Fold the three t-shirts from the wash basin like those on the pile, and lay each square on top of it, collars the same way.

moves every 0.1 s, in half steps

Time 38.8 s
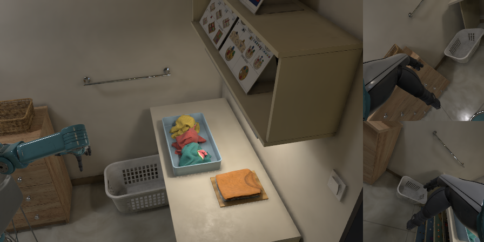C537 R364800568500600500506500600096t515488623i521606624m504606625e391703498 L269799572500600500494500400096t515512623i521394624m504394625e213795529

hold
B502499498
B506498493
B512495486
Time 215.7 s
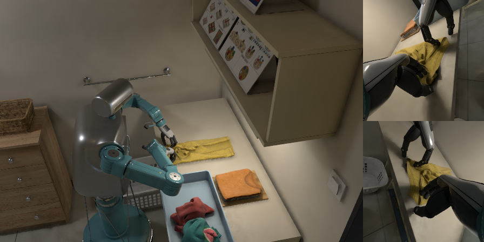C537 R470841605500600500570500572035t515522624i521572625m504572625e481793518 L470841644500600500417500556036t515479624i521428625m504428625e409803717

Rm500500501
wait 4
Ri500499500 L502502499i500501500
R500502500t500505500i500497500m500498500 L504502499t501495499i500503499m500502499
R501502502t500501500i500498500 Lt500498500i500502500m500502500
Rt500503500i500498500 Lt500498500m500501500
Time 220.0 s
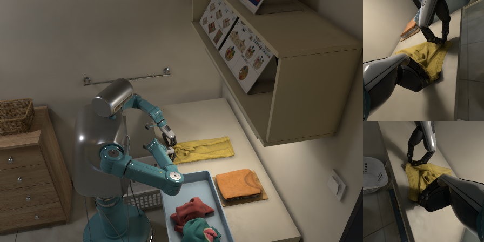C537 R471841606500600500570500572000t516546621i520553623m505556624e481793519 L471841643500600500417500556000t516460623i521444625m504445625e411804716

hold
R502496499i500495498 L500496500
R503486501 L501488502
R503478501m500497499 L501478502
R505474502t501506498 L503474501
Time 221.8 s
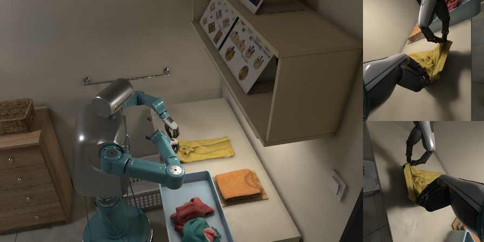C537 R478825607500600500570500572000t516546621i521552623m504556624e483782519 L477825644500600500416500554000t516460623i521445625m505445625e419799716

R533464502 L528462506500494500500
R531464503 L528462506500494500500
R534464504 L533464506502492499500
R543464504500502500500 L539464506502492499500
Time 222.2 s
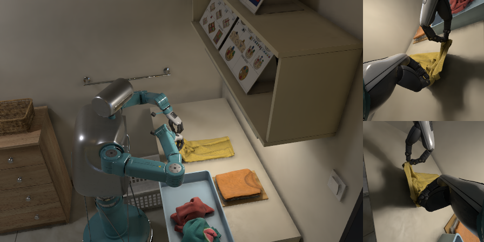C537 R484818607500600500569500572000t516546621i521552623m504556624e484778518 L482818645500600500414500550000t516460623i521445625m505445625e425797714

R551464508500506500500 L543466506500492500500
R553464509502506499500 L546466507500490500500
R556464510502506499500 L549466508500490500500
R557466507501506497500 L551466510499490498500
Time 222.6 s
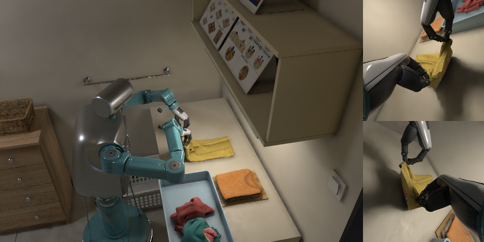C537 R496810609500600500573500569000t516546621i521552623m504556624e484774519 L493810647499600500410499544000t516460623i521445625m505445625e432794710

R552468507499506498500e504476509 L551468508501490497500
R534478504 L533480506
R512492502500502500500 L512492502500498500500
hold
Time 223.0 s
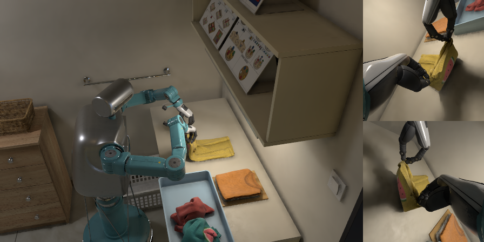C537 R502806610500600500574500567000t516546621i521552623m504556624e485770521 L499806648500600500408500540000t516460623i521445625m505445625e437792708

hold
hold
hold
hold
R502500499
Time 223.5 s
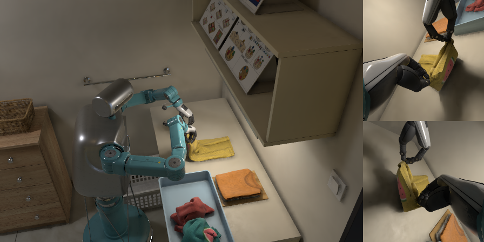C537 R502806610500600500574500567000t516546621i521552623m504556624e485770521 L499806648500600500408500540000t516460623i521445625m505445625e437792708

hold
hold
hold
B504500500
B515500500
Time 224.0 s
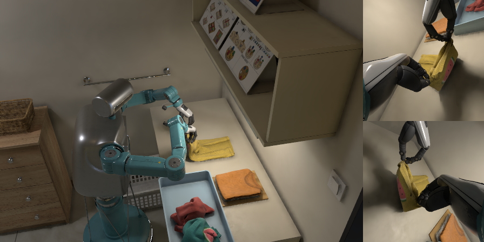C537 R502806610500600500574500567000t516546621i521552623m504556624e485770521 L499806648500600500408500540000t516460623i521445625m505445625e437792708

B531500500
B541500501
B542500501
R500500500 B532500500
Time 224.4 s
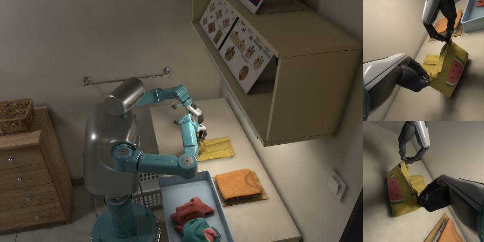C537 R516807612500600500574500567000t516546621i521552623m504556624e501771523 L513807650500600500408500540000t516460623i521445625m505445625e452792711

B515500500
hold
hold
hold
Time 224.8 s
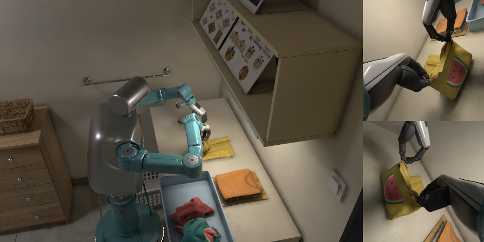C537 R522806613500600500574500567000t516546621i521552623m504556624e505770524 L518806651500600500408500540000t516460623i521445625m505445625e456792711

hold
hold
hold
hold
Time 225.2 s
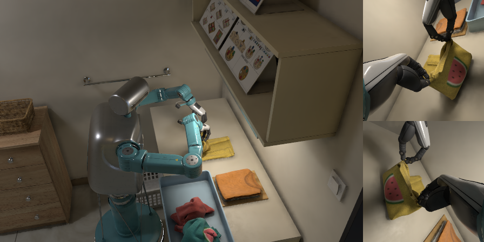C537 R522806613500600500574500567000t516546621i521552623m504556624e504771524 L518806651500600500408500540000t516460623i521445625m505445625e456792711

hold
R521506504498502501500 L523506504501498502500
R545510510497502503500 L543514506501496504500
R555516512498502505500 L557518507501494504500
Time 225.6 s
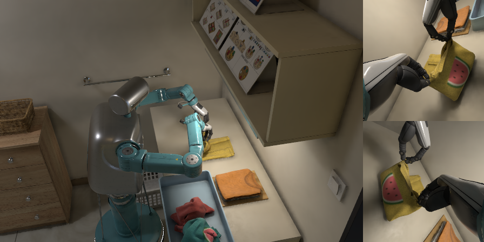C537 R526807614499600499575501566000t516546621i521552623m504556624e505771526 L523807652499600501408498539000t516460623i521445625m505445624e458792709

R554518511497504503500 L555518508501494504500
R551518510497504503500 L553516509501494504500
R550518512497504503500 L551516510501494504500
R546522512 L549520508501494504500
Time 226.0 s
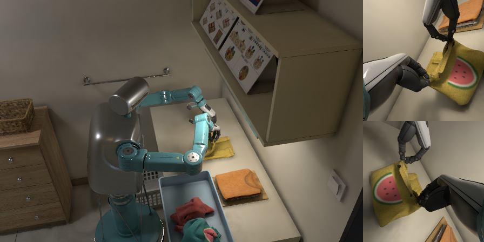C537 R537811616496600497576505564000t516546621i521552623m504556624e505773531 L534811654495600502406495535000t516460623i521445625m505445624e463792704

R541526510498502501500 L543522506
R539528506498502501500 L538524504501498502500
R537526507499502503500 L536526505501498502500
R536526505499504503500 L536528505503498503500
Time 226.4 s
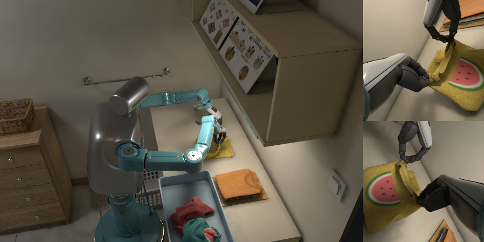C537 R545817618494600495577508563000t516546621i521552623m504556624e505775536 L542816655492600502406492533000t516460623i521445625m505445624e467792700

R535528505496504501500 L537530507503498503500
R535528505496502501500 L535530505501496502500
R534526504498502501500 L531530507501496502500
R529526503e499504520 L526528507
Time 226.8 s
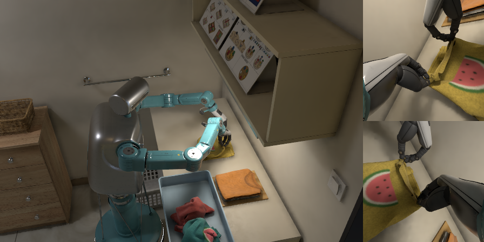C537 R552822619492599493578510562000t516546621i521552623m504556624e505777542 L549822656490599503405490531000t516460623i521445625m505445624e470792695

R525528503500502500500 L523526504500498500500
R521528504500502500500 L519526503i499508497
R519528503500504500500 L517528504500498500500
R519528503 L517528504
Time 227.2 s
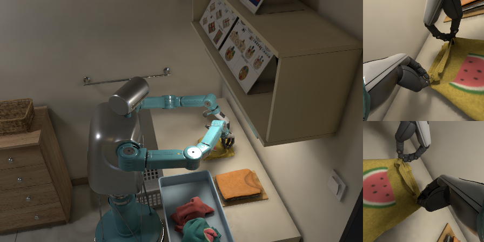C537 R557828620491599493579511560000t516546621i521552623m504556624e505779546 L553827657490599503405489530000t516460623i521445625m505445624e472793692

R519528503 L519528503502496499500
R518528501500502500500 L519526503
R516526502 L517524504499498498500
R511516500499502498500 L510514503
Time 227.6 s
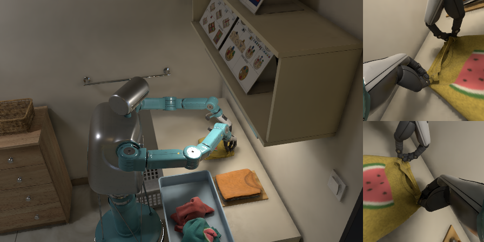C537 R561834620491599494580511559000t516546621i521552623m504556624e504781550 L557834658490599503405489528000t516460623i521445625m505445624e473794689

hold
hold
R500500500 L500500500
hold
R501502502 L500502500
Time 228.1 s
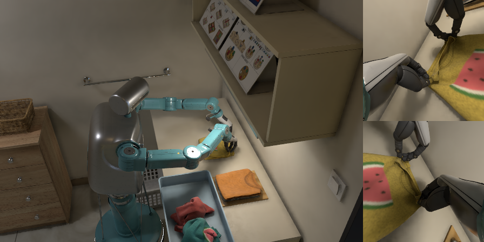C537 R561835620492599493580511559000t516546621i521552623m504556624e504782550 L558834658490599503404490528000t516460623i521445625m505445624e473795689

R503504501 L502504499
R502508499 L502508499
R504508499 L502510499
R504508499 L503510501
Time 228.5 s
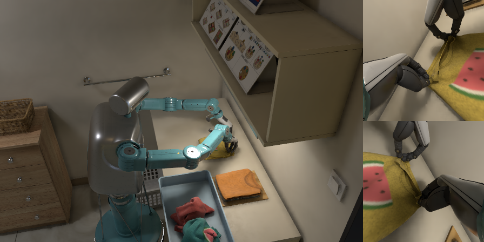C537 R562836620492599493580511559000t516546621i521552623m504556624e503782550 L558836658490599503404490528000t516460623i521445625m505445624e473795688

R503506501 L504510500
R503506503t500505498i500496499 L506508498t501490497
R505504502t500499500i500500501m500499500 L506504498t500496499i500504499m500501500
R506502504t499490503i500507502m500504501 L508502499t499505501i500496500m500495500
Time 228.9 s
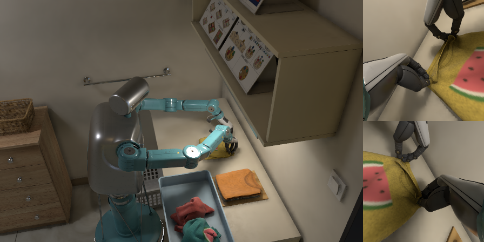C537 R563837620492599493580511559000t516545621i521553624m504556624e503783552 L559837658490599503404490528000t516460623i521444625m505445625e474795687

R507500506t499487503i500509501m500505501 L508502499t499508502i500494501m500494501
R509498507504500499500t499485503i500509501m500507501 L510500498499500498500t499510502i500492501m500493501
R511498506506500493500t500491501 L513498499500498494500t500507501i500495501
R513500506507500491500i500504500m500504500 L515498500498498490500t500504500i500497500m500496500
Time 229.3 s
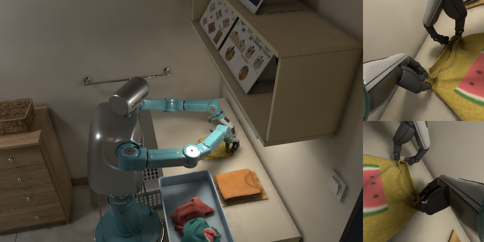C537 R565837622493600496580508559016t515531624i521562625m504562625e503783553 L561837657492600502404492527016t515469625i521437626m505438625e474795686

R515500505509500490500i500502500m500502500 L515500500497500486500
R515498505509502490500t500498500i500503500m500502500 L515498500497500486500t500502500i500498500m500497500
R515494505508502488500 L514496498497500488500
R513492506506500489500t500498500 L514494498496500489500t500502500i500498500
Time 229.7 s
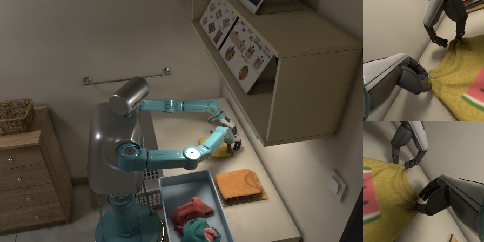C537 R568836623501600501581498558021t515529624i521565625m504565625e503784551 L565837657501600500404501527020t515471625i521436626m505435625e473797686

R514490503507500491500m500501500 L514490498496500489500
R510486503506500493500i500501500m500501500 L511484500496500491500t500502500m500499500
R504480500506500493500t500499500 L505480502498500490500i500499500
R495474493504498494500t500498500i500502500m500502500 L491474506t500502500i500498500m500498500
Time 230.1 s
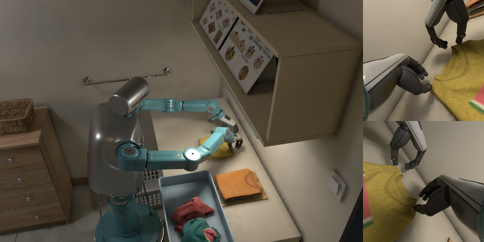C537 R570833624507600506581490558023t515528624i521566625m504566625e503784549 L567833657509600498404509527024t515473625i521434626m504434626e473797688

R482468483e508484456 L475466508499502498500e484494535
R471462475500496500500t500497500i500503500m500503500 L461460511500504500500t500503500i500497500m500497500
R463458472 L454456514500506500500
R460456471499494503500t500497500i500503500m500503500 L450456516501506502500t501503500i500497500m500497500
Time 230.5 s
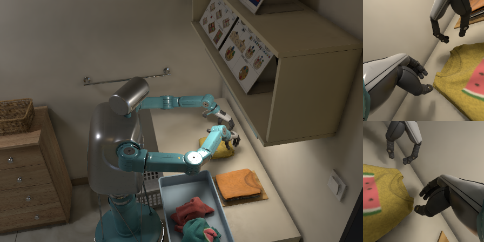C537 R564825619508599506579489560029t515525624i521569625m504569625e505781539 L559824660510600498405510530029t515475625i521431626m504431626e468796696

R459456469499494503500 L448454516499506503500
R458456470499494503500t500497500i500503500m500503500 L447454517499506503500t500503500i500497500m500497500
R456456470 L447456517t500502500
R465464477498496501500 L458466513501504502500
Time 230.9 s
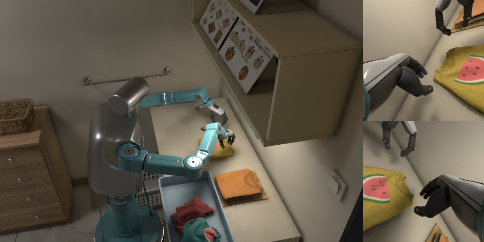C537 R555815613508600506577490563035t515522624i521572625m504572625e505777528 L548815663509600497406509533035t515478625i521428626m504428626e462794704

R482482488 L479484506
R497496497
R503500501501500502500
hold
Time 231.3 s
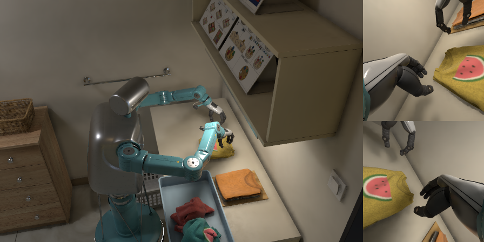C537 R554814612507600506577491564035t515522624i521572625m504572625e505776526 L547814664508600497406509534035t515478625i521428626m504428626e461794706

R494502500502502499500t501498500i500502500m500502500 L495500498499498498500t500502500i500498500m500498500
R467512503504508490500e496506480 L473510487497494488500
R438522506510516481500t500497500m500502500 L447520476494490479500
R422524505514520475500t500497500i500502500m500502500 L432522469493488473500t500503500i500498500m500498500
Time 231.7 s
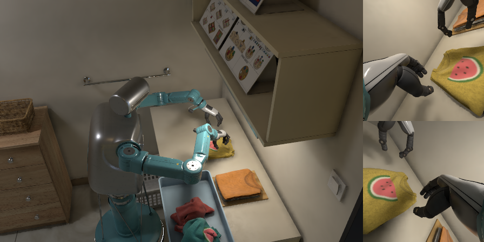C537 R546817613517598510580481557040t515520624i521574625m504574625e504778522 L540816660519598495406519529039t515480625i521426626m504426626e455798709

R422524505516522474500t500497500i500502500m500502500 L429522468492488471500
R423524507516522474500t500497500i500503500m500503500 L432526469491488471500t500504500i500497500m500497500
R426522508516520474500 L432528469491488473500t500502500i500499500m500499500
R428524509516520474500t500497500i500503500m500503500 L438528469493486473500t500504500i500497500m500496500e434544503
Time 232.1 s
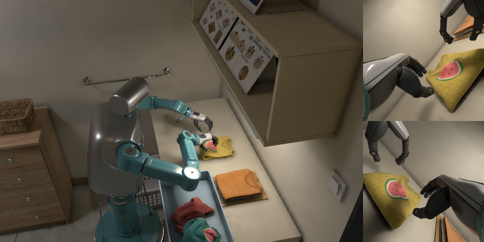C537 R532821614534592516582462543045t515517624i521577625m504577626e502789522 L528821655537593493409538520045t515483625i521423626m504423626e440807714

R435528509514520477500 L445530470493488473500i500497500
R450534509511514480500t500498500e489546530 L461534477495492478500
R467542509507506484500 L474540484496498484500
R483544507504500488500 L487544488497500488500
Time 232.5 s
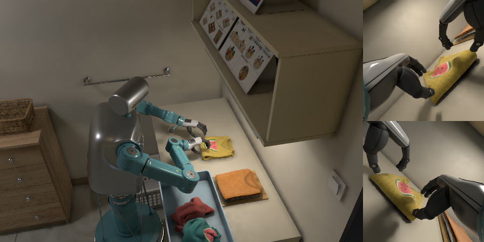C537 R522827616549585520579447531049t515515624i521579625m504579626e499799527 L520827650552585492416552513050t515486625i521421626m504420626e428816712

R489542504503498490500 L491544493500500489500
R495534504502500495500 L496536495500500494500
R501528502501500497500 L499528498
R503522501 L502522499
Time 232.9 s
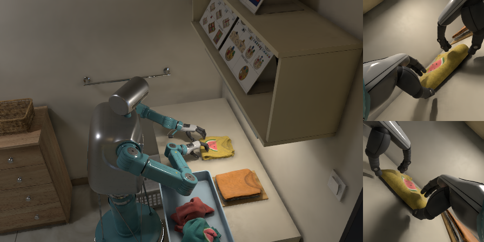C537 R521835617553582522576443531049t515515624i521579625m504579626e496804528 L519835648556582491419557512050t515486625i521421626m504420626e423820710

R503518501e501502502 L502520499
R501510502
hold
hold
hold
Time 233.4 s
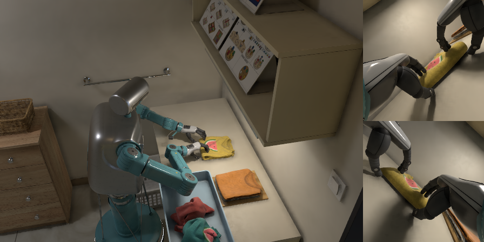C537 R521837617553582522576443531049t515515624i521579625m504579626e496805528 L519837648556582491419557512050t515486625i521421626m504420626e422822709

hold
R504502500t500503500i500499500m500499500 L504500500t501497500i500502500m500501500
R510502503t501507500i500496500m500497500 L508500499t501492499i500504499m500503499
R510502503t500504500i500495500m500496500 L510500498t500495500i500505500m500505500
R508502503t500504500i500497500m500498500 L508500499t500496500i500503500m500502500
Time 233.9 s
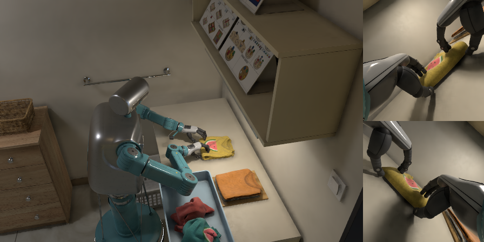C537 R522837617553582522576443531042t515519624i521576625m504577626e497805528 L520837648556582491419557513042t515480624i521424625m504423625e423822709

R507502501t500501500i500498500m500498500 L506500500t499500500m500501500
R505502502t500504500i500495500m500495500 L506502498t500497500i500505500m500505500
R505504502 L504502499t500496500
R503504503t500504500i500495500m500494500 L502502499i500505500m500507500
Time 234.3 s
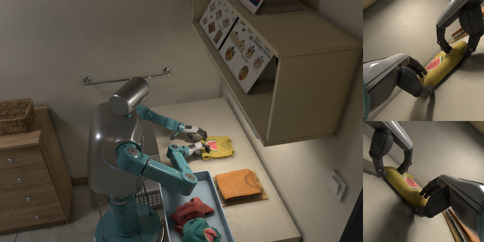C537 R524838618553582522576443531035t515522624i521571625m504572626e497805528 L521838648556582491418557513035t515478624i521429625m504427625e424822708

R503504501t500504500i500495500m500494500 L502502499t500496500i500505500m500505500
R503504501t500506500i500495500m500494500 L504504499t500496500i500505500m500505500
R503504501t500504500i500495500m500494500 Lt500496500i500505500m500505500
R501504502t500504500i500495500m500494500 L503504501t500494500i500505500m500505500
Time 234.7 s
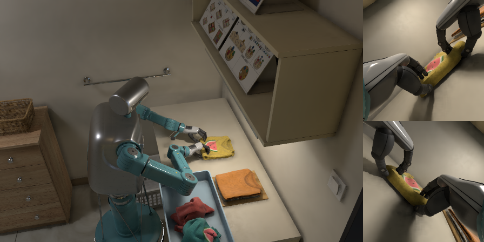C537 R524839618553582522576443531023t516527624i521566625m504565626e496805529 L522838648556582491419557513025t515474624i521434625m504434625e425822708

R501504502t500504500i500495500m500494500 L503504501i500505500m500505500
R502504499t500505500i500495500m500494500 L503504501t500496500i500505500m500505500
R502504499i500494500 L502504499t500496500i500505500m500506500
R500504500t499505500i500494500m500494500 L502504499t500496500i500505500m500506500
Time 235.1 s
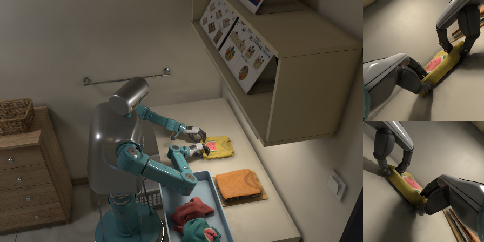C537 R525839618553582522576443531014t516531625i521560626m504559626e496805529 L522839648556582491419557513014t516469624i521440626m504439626e425823708

R500504500t499505500i500494500m500493500 L500504500t500495500i500506500m500506500
R500504500t499506499i500493499m500493499 L501504502t500495500i500506500m500506500
Rt500507500i500493500m500493499 L501504502t499495500i500506500m500506500
Ri500493499m500492498 Lt499494500i500507499m500507499
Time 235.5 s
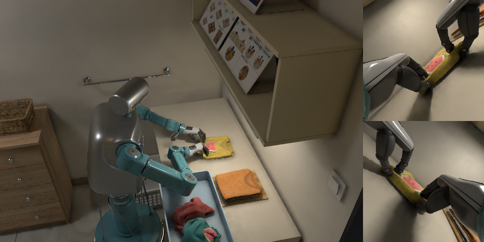C537 R524840618553582522576443531006t516533625i522555626m504554627e496806529 L522840648556582491419557513005t516466625i521445626m504445627e424823707

R501504502t499502499i500492498 Lt499493499i500508498m500508499
Rt500509498i499493498m500495498 Lt499495498i499505498m500504498
Rt500516495i498489496m501493496 L502504499t500487496i499509497m500506497
Rt501522493i498486495m501491495 Lt501481494i498513496m500507496
